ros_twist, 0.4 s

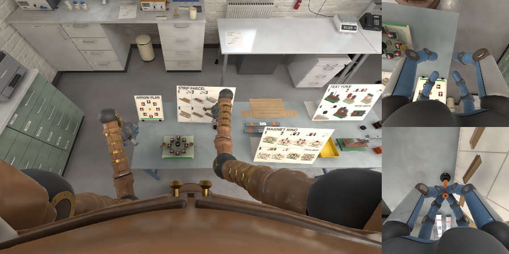R 653 -198 123, 0 0 -100, 71 -71 0, 10, tips 0 -15 178, 16 0 178, 0 15 178, -14 0 179. L 465 383 208, 0 0 -100, -78 62 0, 60, tips 0 40 179, 40 0 179, 0 -40 179, -40 0 179. Base. Head 0 63. Camera 99 1 1106, 45 0 -89, 0 -100 0

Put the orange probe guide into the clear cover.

right_twist: {linear: {x: -0.015, y: 0.025, z: 0.106}, angular: {x: 0.00, y: 0.00, z: 0.00}}
right_gripper: {position: 0.000}
right_thumb: {thumb_x: 0.000, thumb_y: 0.000, thumb_z: 0.000}
right_index: {index_x: 0.000, index_y: 0.000, index_z: 0.000}
right_middle: {middle_x: 0.000, middle_y: 0.000, middle_z: 0.000}
right_ring: {ring_x: 0.000, ring_y: 0.000, ring_z: 0.000}
left_twist: {linear: {x: 0.000, y: 0.000, z: 0.000}, angular: {x: 0.00, y: 0.00, z: 0.00}}
left_gripper: {position: 0.060}
left_thumb: {thumb_x: 0.000, thumb_y: 0.000, thumb_z: 0.000}
left_index: {index_x: 0.000, index_y: 0.000, index_z: 0.000}
left_middle: {middle_x: 0.000, middle_y: 0.000, middle_z: 0.000}
left_ring: {ring_x: 0.000, ring_y: 0.000, ring_z: 0.000}
cmd_vel: {linear: {x: 0.000, y: 0.000}, angular: {z: 0.000}}
head: {pan: 0.00, tilt: 0.00}
